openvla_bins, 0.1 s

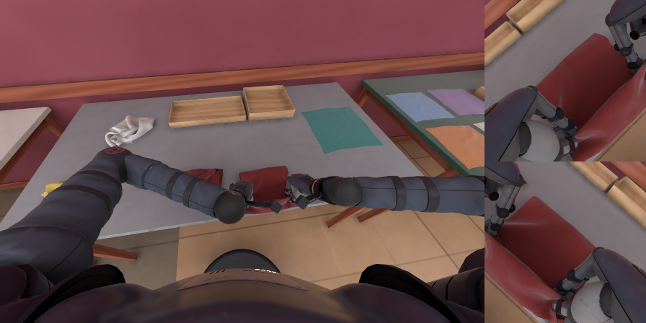R 172 127 591, -11 66 75, -37 -72 58, 0, tips 15 35 125, 24 48 125, 7 49 126, -10 43 56, -22 42 51. L 24 144 577, 13 63 77, -11 78 -62, 0, tips 15 -35 125, 24 -48 125, 7 -49 126, -10 -43 56, -22 -42 51. Base. Head 0 54. Camera 584, 0 -58 -81

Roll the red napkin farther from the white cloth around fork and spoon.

128 128 127 128 128 128 0 128 126 129 128 130 129 128 131 129 128 127 129 128 128 128 128 128 128 128 128 128 1 128 131 129 128 125 129 128 125 129 128 128 129 128 128 128 128 128 128 128 128
